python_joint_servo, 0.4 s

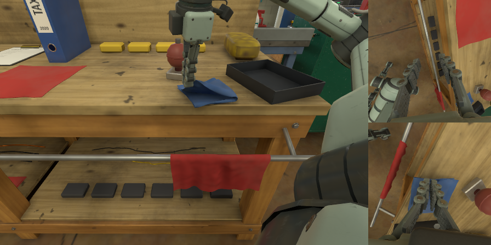R joints 123 79 -93 118 98 -108 -24, 439 -382 929, 19 -10 -98, 87 -45 22, 3. L joints 134 26 -117 69 -50 80 -98, 651 103 1047, 24 -24 -94, 66 -67 34, 44. Torso joints 230. Camera 130 -62 1107, 58 -58 -57, -70 -71 0
right.servo_j([2.147, 1.383, -1.631, 2.063, 1.703, -1.877, -0.419])
right.gripper.move(0.003)
left.servo_j([2.338, 0.450, -2.035, 1.205, -0.867, 1.398, -1.712])
left.gripper.move(0.044)
torso.move(0.230)

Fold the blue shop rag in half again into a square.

right.servo_j([2.154, 1.389, -1.623, 2.078, 1.694, -1.880, -0.419])
right.gripper.move(0.004)
